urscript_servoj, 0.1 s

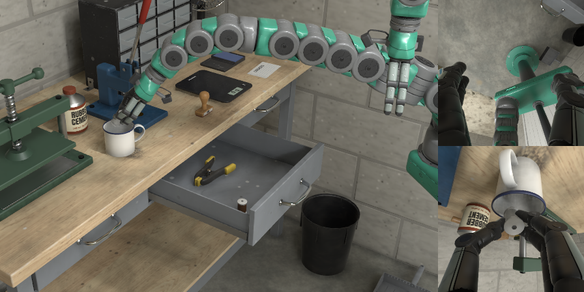R joints 15 23 1 4 0 19 -101, 957 -481 262, 61 -17 -77, 14 98 -11, 6, tips 0 -11 144, 12 14 146, -12 9 145. L joints -28 3 -1 16 1 36 90, 436 -3 487, 0 0 -100, -48 -88 0, 126, tips 0 75 145, 12 -74 147, -12 -74 147. Camera 1167 1023 1067, -27 -81 -52, -95 30 2
servoj([0.2685, 0.3988, 0.0135, 0.0654, 0.0035, 0.3327, -1.7651]) # right
rq_move(243) # right
set_thumb([0.000, -0.011, 0.144]) # right
set_index([0.012, 0.014, 0.146]) # right
set_middle([-0.012, 0.009, 0.145]) # right
servoj([-0.4911, 0.0518, -0.0111, 0.2782, 0.0226, 0.6239, 1.5706]) # left
rq_move(0) # left
set_thumb([0.000, 0.075, 0.145]) # left
set_index([0.012, -0.074, 0.147]) # left
set_middle([-0.012, -0.074, 0.147]) # left

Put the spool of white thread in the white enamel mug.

servoj([0.2697, 0.4020, 0.0129, 0.0745, 0.0043, 0.3142, -1.7664]) # right
rq_move(255) # right
set_thumb([0.000, -0.004, 0.142]) # right
set_index([0.012, 0.004, 0.142]) # right
set_middle([-0.012, 0.007, 0.145]) # right
